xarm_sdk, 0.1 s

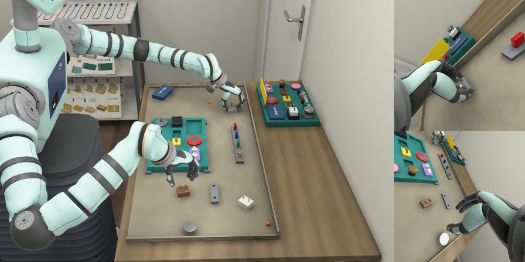R 482 -285 945, 0 0 -100, 86 52 0, 40, tips 12 13 104, 18 65 105, 4 65 105. L 665 232 829, -1 0 -100, -99 -10 1, 31, tips 13 -17 104, 18 -60 105, 4 -60 105. Base. Camera 513 -1069 1670, 1 81 -59, 100 -2 -1
right.set_servo_cartesian([481.9, -284.6, 944.8, -179.9, -0.1, 121.1])
right.set_gripper_position(417)
right.move_thumb(12.5, 13.0, 104.4)
right.move_index(18.1, 64.9, 105.1)
right.move_middle(3.9, 65.4, 105.5)
left.set_servo_cartesian([665.5, 232.1, 828.6, 179.7, 0.0, -84.2])
left.set_gripper_position(324)
left.move_thumb(12.5, -16.8, 104.2)
left.move_index(18.1, -60.0, 104.8)
left.move_middle(3.6, -60.4, 105.1)
base.move(0.0, 0.0, 0.0)

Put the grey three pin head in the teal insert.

right.set_gripper_position(413)
right.move_thumb(12.6, 13.0, 104.4)
right.move_index(18.1, 64.5, 105.1)
right.move_middle(3.9, 65.4, 105.4)
left.set_servo_cartesian([665.1, 230.8, 832.0, 179.7, 0.0, -84.5])
left.set_gripper_position(169)
left.move_thumb(13.9, -36.6, 99.4)
left.move_index(17.3, -48.0, 101.9)
left.move_middle(3.7, -53.2, 103.1)
base.move(-0.1, 0.2, 0.0)
